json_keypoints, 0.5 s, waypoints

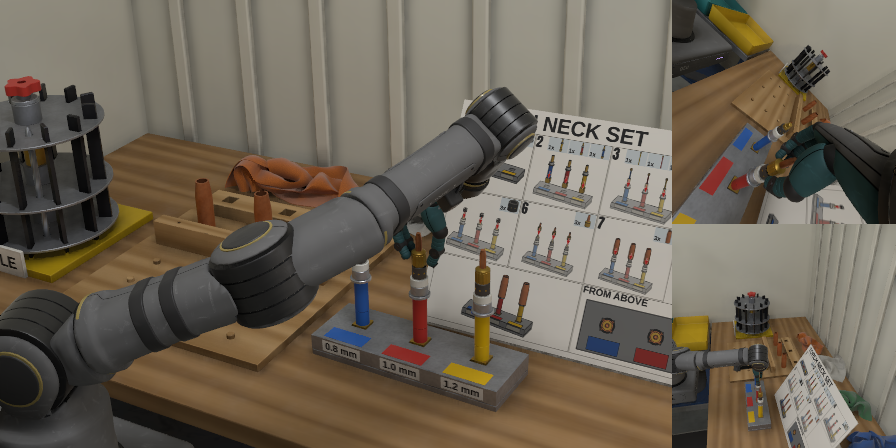R 452 -247 154, 1 0 -100, 22 97 0, 24, tips 13 21 104, 18 58 105, 3 57 105. Base. Camera -610 -789 792, 76 47 -45, 51 -86 -5
{"arm": {"points": [450.8, -246.0, 273.8, 447.0, -267.8, 153.8, 456.7, -225.2, 153.7], "thumb": [13.2, 21.2, 104.2], "index": [17.8, 57.9, 105.0], "middle": [3.2, 57.1, 105.3]}, "base": [0.0, 0.0, 0.000]}

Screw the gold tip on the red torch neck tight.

{"arm": {"points": [450.8, -245.8, 273.6, 447.2, -267.0, 153.6, 455.1, -224.6, 153.7], "thumb": [12.7, 22.1, 104.2], "index": [17.8, 56.9, 105.0], "middle": [3.2, 55.6, 105.3]}, "base": [0.2, 0.2, 0.000]}
